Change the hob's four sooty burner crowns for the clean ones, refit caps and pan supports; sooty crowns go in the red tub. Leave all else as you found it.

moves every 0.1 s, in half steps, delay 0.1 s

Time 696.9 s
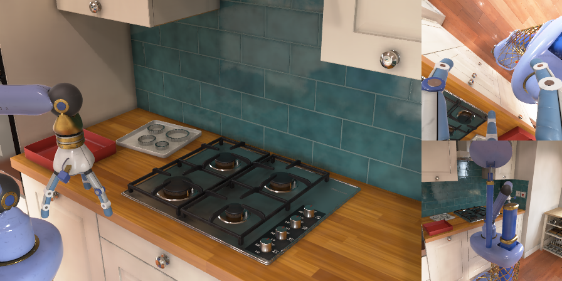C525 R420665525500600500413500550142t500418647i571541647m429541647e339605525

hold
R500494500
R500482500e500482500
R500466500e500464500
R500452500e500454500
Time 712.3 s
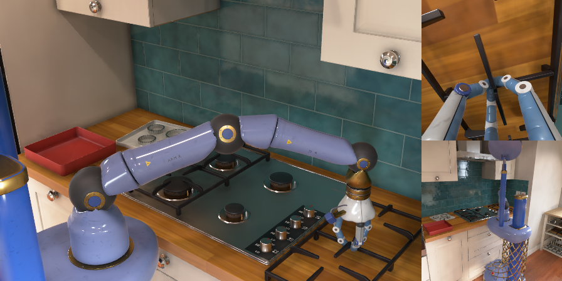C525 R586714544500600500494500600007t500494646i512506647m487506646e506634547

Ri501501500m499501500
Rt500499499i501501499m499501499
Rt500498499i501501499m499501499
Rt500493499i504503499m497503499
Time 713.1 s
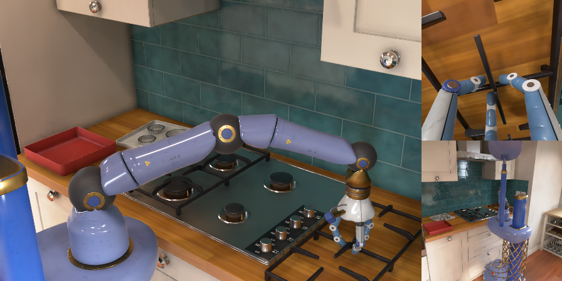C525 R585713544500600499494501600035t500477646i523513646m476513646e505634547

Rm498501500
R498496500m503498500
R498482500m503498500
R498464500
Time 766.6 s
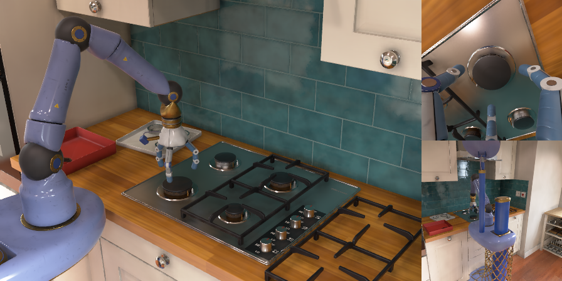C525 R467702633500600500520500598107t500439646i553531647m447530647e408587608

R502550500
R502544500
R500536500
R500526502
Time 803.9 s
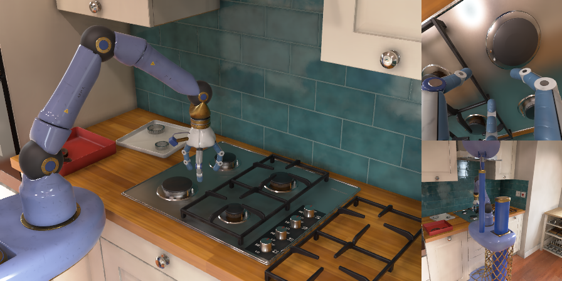C525 R491700627499600499510501599075t500452647i538522647m462522647e425593604

R601496467500488498500t500502500i499500500m501500500e560546497
R601498469500488498500t500504499i495497499m506497499e563550494
R599498469500488498500t500502500i498498500m502499500
R595500472500488498500t500505500
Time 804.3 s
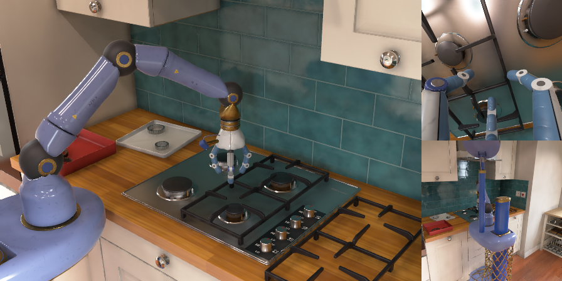C525 R512700621499600499501501600063t500457646i533519646m467519646e439603603

R587500476502490498500t500501500i499499500m501499500
R564500482502492498500t500504499i494497498m506497498
R543498488t500501500i499500500m501500500
R521498494500498498500t500502500i502501500m498501500
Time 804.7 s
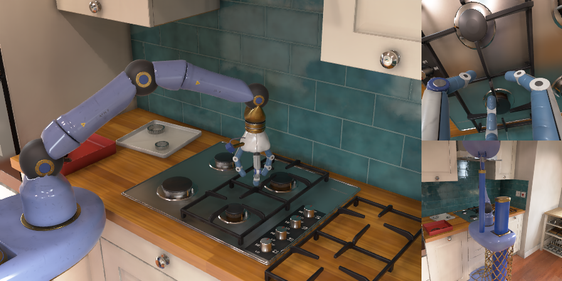C525 R529700616499600500494500600056t500461646i530517646m471517646e451616600

R506500499i503502501
hold
hold
hold
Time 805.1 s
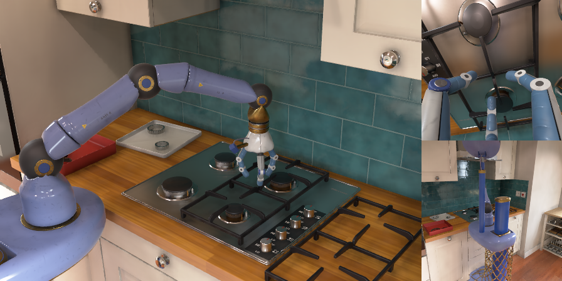C525 R530700616500600500494500600059t500462646i532519647m468519646e453618599

R504520498
R506540497
R504552496
R500548498t500502500i498499500m502499500
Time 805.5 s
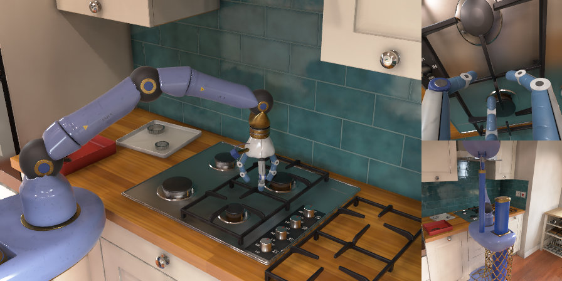C525 R531705615500600500494500600059t500462646i532519647m468519646e454620599

R498538500t500503500i496497499m504498500
R498526500t500512497i484490495m516491495
R500512500t500501500i499499500m501500500
Rt500509498i489494497m510494497
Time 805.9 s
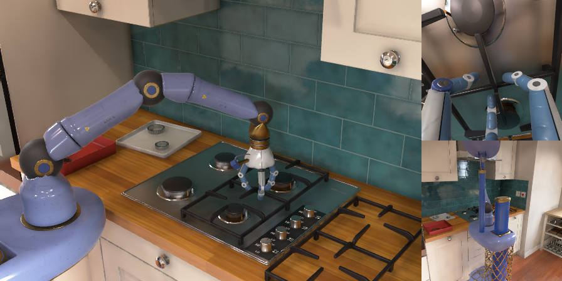C525 R531713615500600500494500600040t500470645i524513644m476514644e456623600

R500500500t500496502i506504503m494503503
Rt500499502i501501502m499501502
Rt500502502i499500502m501500502
hold
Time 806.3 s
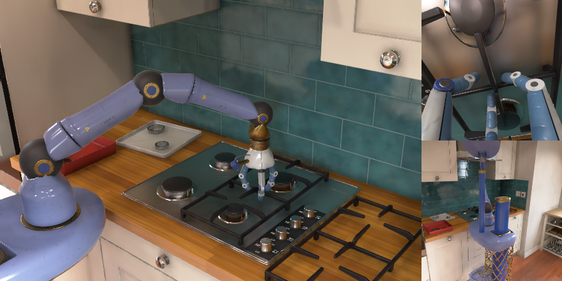C525 R531713615500600500494500600044t500468647i525514647m474515646e456623600

Rt500506500i495498500m504497500
Rt500506500i495497500m504497500
Rt500506500i495497500m504497500
Rt500506500i494497500m504498500
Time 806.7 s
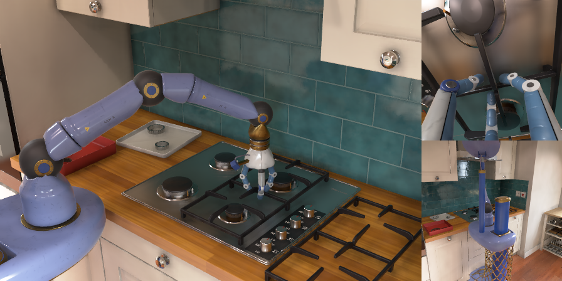C525 R531713615500600500494500600031t500477647i521511647m480512647e456623600

Rt500506500i494498500m505498500
Rt500506499i494497499m505498500
Rt500506500i493497499m505497500
Rt500505500i493497499m505497500
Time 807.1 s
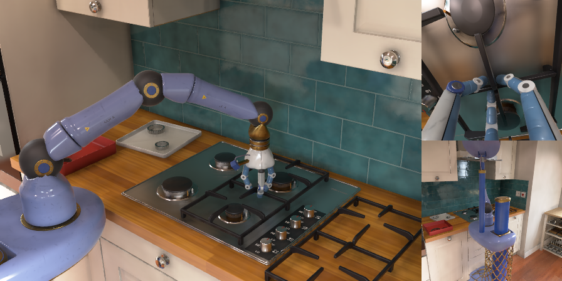C525 R531713615500600500494500600019t500484647i516508647m484509647e456623600

Rt500505500i497500499m505497499
Rt500506500m502500499
Rt500505500
hold
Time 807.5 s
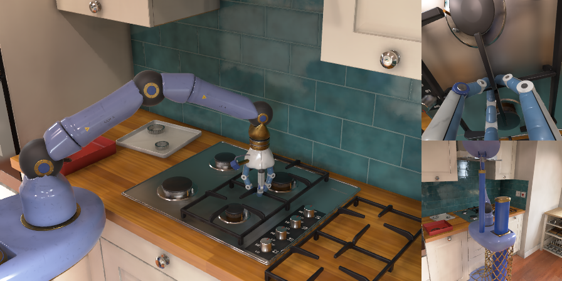C525 R531713615500600500494500600013t500491647i516507648m486507647e456623600

Rt500510494i483492491m516491491
Rt500519486i471485480m529484480
Rt500526480i463481469m536480469
R500496498502498498500i465482471m535481470
R500492496510498499500t500524482
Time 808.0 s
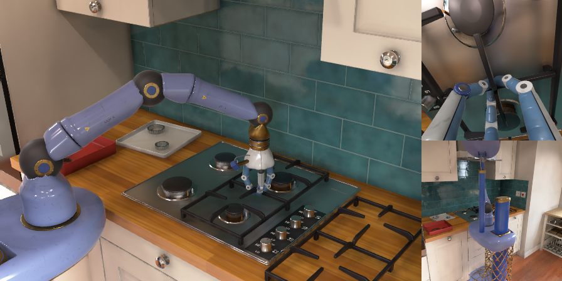C525 R531713615500600500494500600007t500494645i513506646m487506646e456623600

R500488496520500500500
R501482494524500502500m535482471
R501472494524500502500
R500458496516500499500
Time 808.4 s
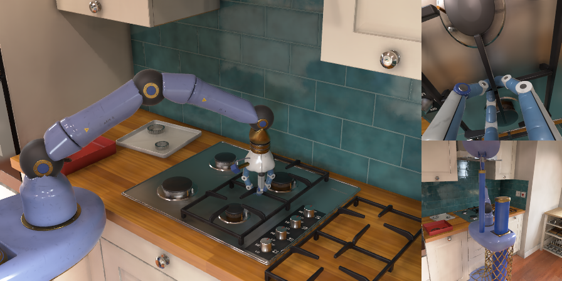C525 R531713615499599511493489599007t500494645i513505646m487506646e456621595

R498448498508500499500
R498434498t500523483m536481469
R500432498
R498446498m535481470
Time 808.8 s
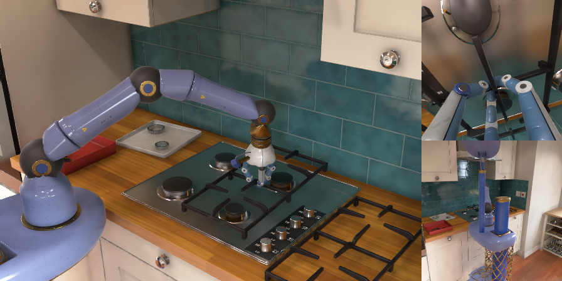C525 R531704615499598519493481598007t500494645i513505646m488507646e455617591

R498462500
R498478500
R498486498i465484471
hold
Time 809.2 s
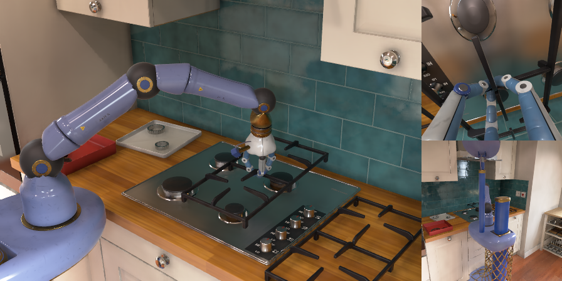C525 R531697615499598518493482598007t500494645i513505646m488507646e454615590

hold
R478490516
R457490536
R437488557502502500500e459456530
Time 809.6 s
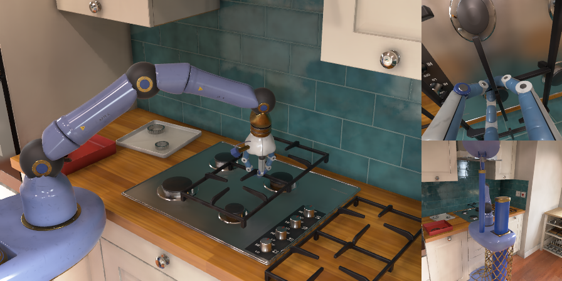C525 R530697615499598518493482598007t500494645i513505646m487506646e453613591

R426488564
R419490571500502500500
R417490573
R417492571500502502500
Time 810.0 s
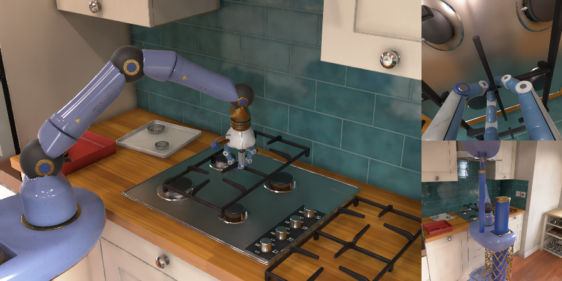C525 R515697629500598519495481598007t500494645i513505646m487506646e443604597

R419492569
R422490567t499523484i465485471
R424490565502502500500
R437498553
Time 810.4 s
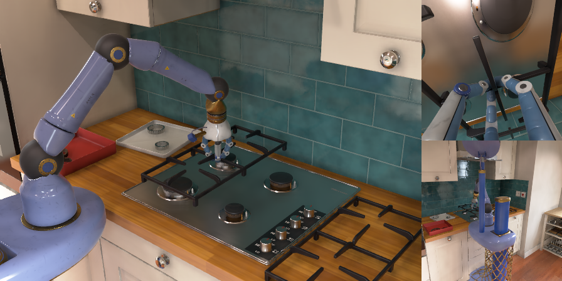C525 R498698644499598518496482598007t500494645i513505646m487506646e433598603

R452510540
R476526522
R491538507
R498536500
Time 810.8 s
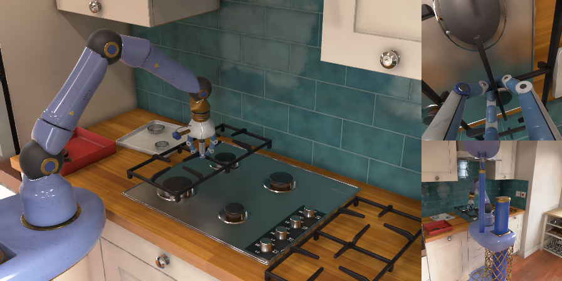C525 R488702653500598519497481598006t500495645i513506646m487506646e428596606

R498528496498500500500
R496518498490500499500t499522485i464485471m536481469
R498512500480500500500
R498504504476500500500
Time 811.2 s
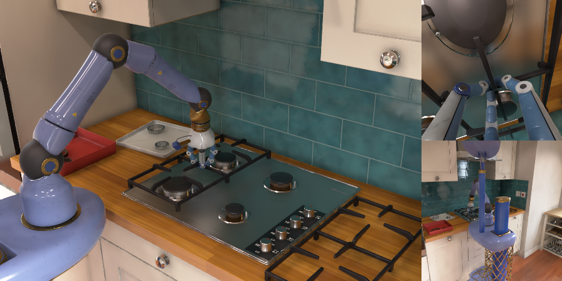C525 R487710653500599515497485599006t500494645i513506646m487506646e431600610

R498500504476500498500
hold
R500500498494500499500t499518488i472487480m529485478
R500498498t500506497i489496495m511494495
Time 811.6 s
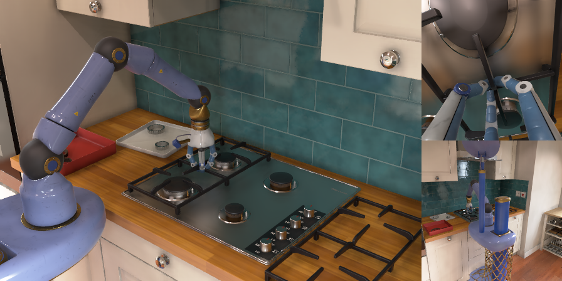C525 R487713654500600500497500600007t500494645i512505646m487506646e430604617

Rt500499500i501500500m499500500
Rt500499500i501501500m499501500
Rt500499499i501501499m499501499
Rt500498499i501501499m499501499
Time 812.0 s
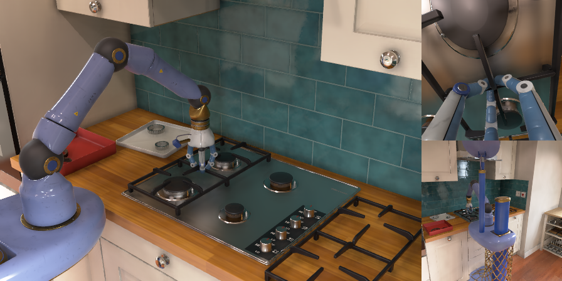C525 R487713653500600500497500600012t500492646i515506647m485507647e430604617

Rt500493499i503503499m497503499
Rt500484501i509507500m491506500
Rt500481502i515511500m485510500
Rt500482501i515510500m486509500
